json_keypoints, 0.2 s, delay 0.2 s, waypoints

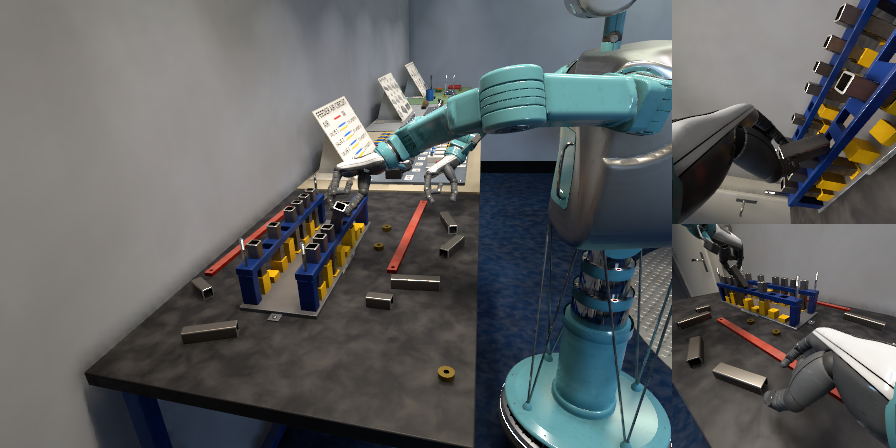R 435 -38 54, -19 61 -77, 95 30 0, 28, tips 15 17 124, 15 76 125, 6 44 74. L 627 325 162, 26 51 -82, -95 -3 -32, 9, tips 15 -30 124, 15 -64 124, 6 -45 62. Base. Camera 350 1167 502, 30 -87 -39, -95 -29 -8
{"right": {"points": [458.1, -110.7, 146.3, 412.0, -44.8, 54.1, 457.6, -30.4, 54.0], "thumb": [15.4, 17.1, 124.3], "index": [15.1, 76.1, 124.9], "middle": [6.3, 43.8, 73.8]}, "left": {"points": [595.6, 264.4, 260.3, 613.4, 324.8, 157.1, 641.0, 325.6, 166.5], "thumb": [15.0, -30.2, 123.5], "index": [15.1, -63.9, 124.5], "middle": [6.5, -44.8, 62.3]}, "base": [0.0, 0.0, 0.000]}

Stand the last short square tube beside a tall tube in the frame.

{"right": {"points": [458.1, -111.2, 146.9, 411.8, -45.3, 54.7, 457.8, -30.8, 54.6], "thumb": [15.8, 16.6, 124.2], "middle": [6.3, 43.8, 73.3]}, "left": {"points": [627.1, 231.1, 249.9, 628.8, 311.6, 160.3, 648.7, 311.2, 162.6], "thumb": [17.5, -58.3, 112.4], "index": [20.8, -35.7, 112.4]}, "base": [0.2, 0.4, 0.000]}
